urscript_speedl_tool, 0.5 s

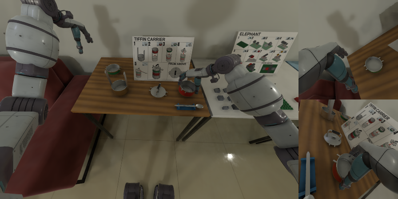R 265 501 472, 0 100 0, -73 0 68, 106, tips 22 -8 153, 30 119 155, 5 117 155. L -416 317 668, 0 100 0, -5 0 -100, 119, tips 21 14 152, 30 -130 154, 6 -130 154. Base. Head 3 54. Camera 560, 0 81 59, 100 0 0

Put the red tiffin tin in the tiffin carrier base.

speedl(in_tool([0.008, 0.005, -0.100, 0.00, 0.00, 0.00]), a=5) # right
rq_move(59) # right
set_thumb([0.000, 0.000, 0.000]) # right
set_index([0.000, 0.000, 0.000]) # right
set_middle([0.000, 0.000, 0.000]) # right
speedl(in_tool([0.000, 0.000, 0.000, 0.00, 0.00, 0.00]), a=5) # left
rq_move(0) # left
set_thumb([0.000, 0.000, 0.000]) # left
set_index([0.000, 0.000, 0.000]) # left
set_middle([0.000, 0.000, 0.000]) # left
set_base([0.000, 0.000, 0.000])
set_head([0.00, 0.00])
